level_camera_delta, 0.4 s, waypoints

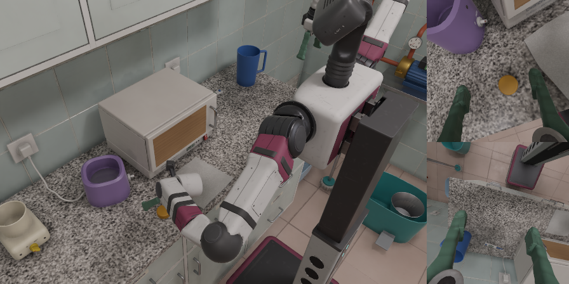R 357 631 1149, 0 100 0, -67 0 -75, 100. L -142 921 704, -44 80 40, 79 14 60, 100. Camera 1008, 2 69 73, 100 -2 0

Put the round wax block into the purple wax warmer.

R500500500 L510513502515480495500
